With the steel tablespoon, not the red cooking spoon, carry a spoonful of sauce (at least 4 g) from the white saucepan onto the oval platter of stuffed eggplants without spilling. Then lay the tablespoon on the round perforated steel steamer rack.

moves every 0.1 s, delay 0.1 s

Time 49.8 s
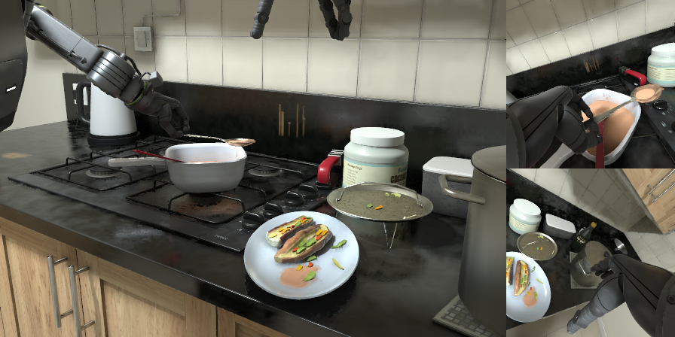C516 R512501400500600500599500516081t513490603i518589604m503589605r489590602l476588586e490449319 L463555500545589497466514407003t515474590i515452593m505463557r493476565l482467546e372482495

L525501477500524499500
L526502475500524500500
L527504475500524500500
L529506473500524500500
L530508472500524500500
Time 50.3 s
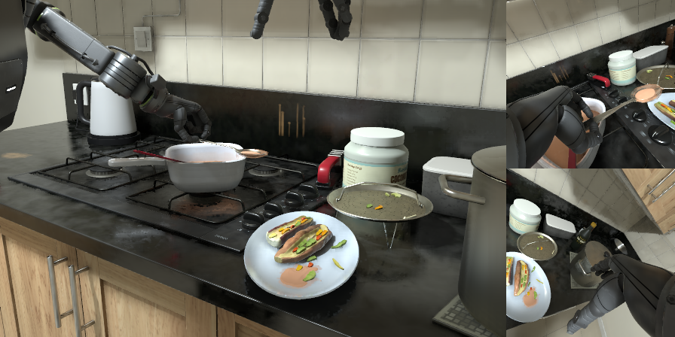C516 R512501400500600500599500516081t513490603i518589604m503589605r489590602l476588586e490449319 L473556490541589482436514424003t515474590i515452593m505463557r493476565l482467546e378483497

L532510470499523499500
L534512468499523499500
L535514467499523499500
L536516466499524499500
L536517466499524499500
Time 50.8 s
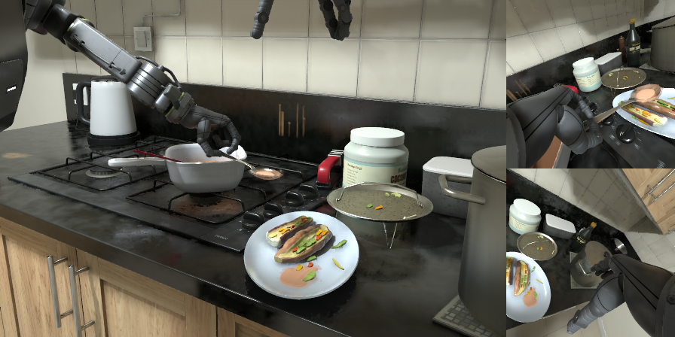C516 R512501400500600500599500516081t513490603i518589604m503589605r489590602l476588586e490449319 L487561477533589468414514450003t515474590i515452593m505463557r493476565l482467546e391489502

L536517466499523499500
L534517467499522499500
L531515469499520499500
L528512473500518499500
L524508478500515499500
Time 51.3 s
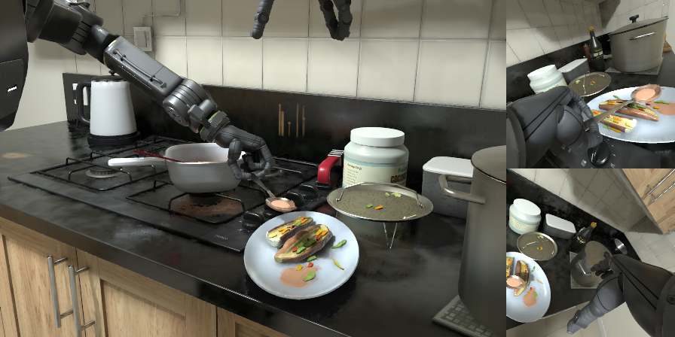C516 R512501400500600500599500516081t513490603i518589604m503589605r489590602l476588586e490449319 L502569463521588458403514481003t515474590i515452593m505463557r493476565l482467546e409499503

L519506481501512499500
L514501485504508500500e526497497
L509497486509505501500
L505492486514503503500
L502488485519501504500
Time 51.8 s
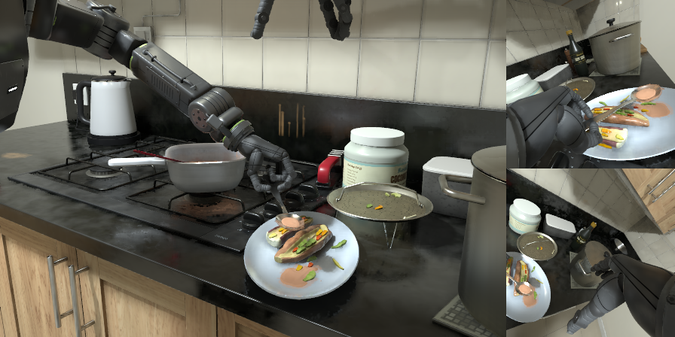C516 R512501400500600500599500516081t513490603i518589604m503589605r489590602l476588586e489449319 L510572455514590458401514498003t515474590i515452593m505463557r493476565l482467546e421501502

L502485484522501504500
L502484484524500503500
L502484483524500503500r500498500
L502484483524499503500r499497500
L502484483525500504500r499497501
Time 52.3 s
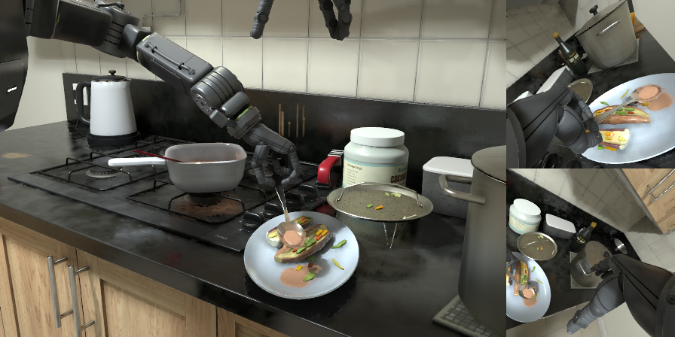C516 R512501400500600500599500516081t513490603i518589604m503589605r489590602l476588586e489449320 L511567450508599487400509503003t515474590i515452593m505463557r493475565l482467546e428500501

L502484483525500504500r499497501
L501486483524500504500r500499502
L501487484522500504500r500501502e539495482
L501489487518500503500e533493484
L500491490514500502500
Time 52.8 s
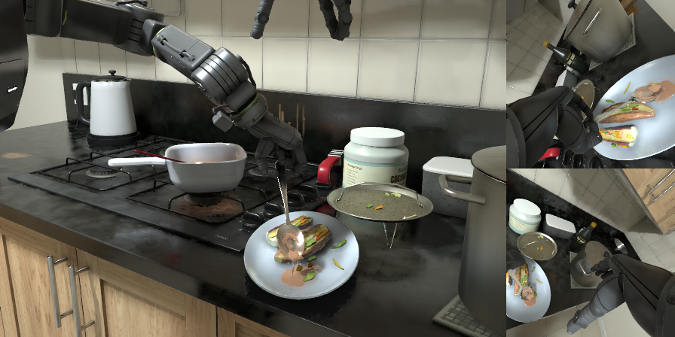C516 R512501400500600500599500516081t513490603i518589604m503589605r489590602l476588586e489449320 L511561445503598522400503505003t515473590i515452593m505463557r492472566l482467546e442499495

hold
Lr501502497
Lr502502496
L499499499r502502495
hold
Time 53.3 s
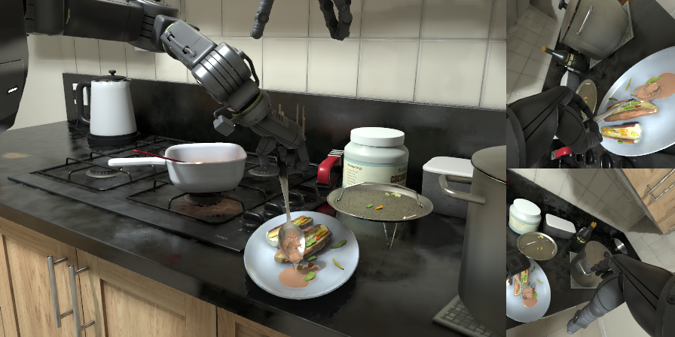C516 R512501400500600500599500516081t513490603i518589604m503589605r489590602l476588586e489449320 L512559443502594533400500505003t516474590i515452593m505463557r493475565l482467546e448498492

Lr500501500
Lr499499504
hold
hold
hold
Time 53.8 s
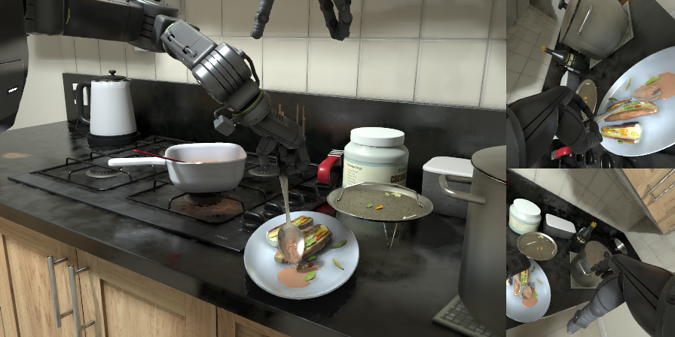C516 R512501400500600500599500516081t513490603i518589604m503589605r489590602l476588586e489449320 L512559443502594533400500505003t516474590i515452593m505463557r493475565l482467546e448498492

hold
hold
hold
hold
hold
